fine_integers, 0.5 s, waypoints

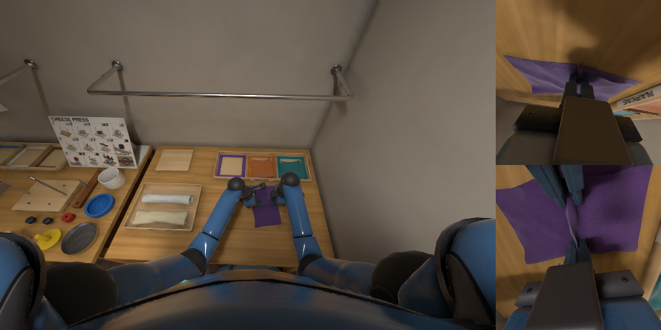R 453 -154 16, 0 16 -99, 100 3 0, 6. L 452 -66 18, 2 -46 -89, 100 3 1, 11. Base. Camera 101 -2 832, 59 -2 -80, -3 -100 0
45316,-15378,1558,-21085,-21659,-1684,602,45234,-6593,1850,19254,19781,-4590,1138,0,0,0

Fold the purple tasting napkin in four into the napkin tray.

46218,-15359,1208,-21084,-21658,-1683,102,46101,-6590,1430,19326,19816,-4494,538,-2,4,1
